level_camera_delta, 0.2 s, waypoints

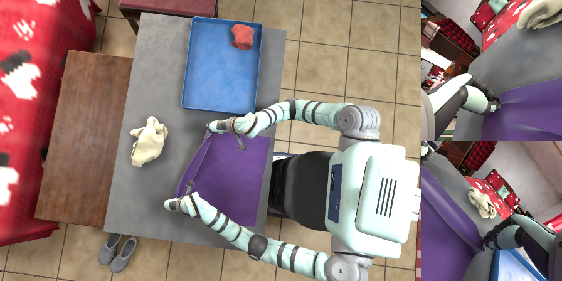R 6 1136 179, -20 98 3, -97 -20 16, 0, tips 13 33 106, 19 42 106, 3 43 107. L -161 1221 -116, -1 100 0, 98 1 22, 0, tips 13 -32 105, 17 -37 103, 4 -39 106. Base. Camera 2034, 0 99 12, 100 0 0

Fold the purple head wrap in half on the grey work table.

R499500500500500500501t501518494i498491496m501494497 L501495500500501499500t500488496i500504498m500505497 B500500500
